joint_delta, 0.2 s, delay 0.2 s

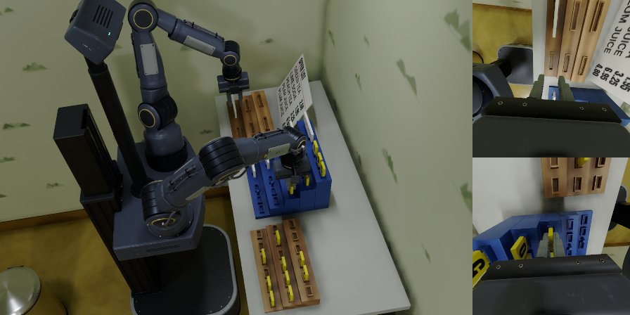R joints -1 36 18 97 -35 59 -53, 474 -122 132, 0 0 -100, -100 -1 0, 7. L joints -36 5 -40 120 -20 57 -83, 344 269 183, 0 0 -100, 100 0 0, 28. Torso joints 504. Base. Camera 267 -1039 1370, 3 66 -75, 99 -13 -8

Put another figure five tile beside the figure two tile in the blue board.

R501503498503497494502493 B500500500
